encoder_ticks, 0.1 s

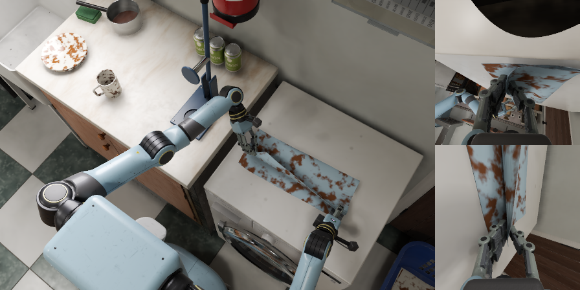R joints 9 40 109 30 -56 -76, 582 -416 23, 82 0 -58, 58 0 82, 2. L joints 71 -14 22 37 -99 96, 594 -53 31, -31 -61 -73, 95 -24 -20, 4. Torso joints 382. Camera 67 -386 1432, 31 30 -90, 58 -81 -7
2150,2501,3284,2387,1413,1187,2,2853,1892,2299,2470,918,3142,4,382

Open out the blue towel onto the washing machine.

2149,2501,3284,2386,1414,1188,0,2854,1892,2298,2470,917,3141,6,382
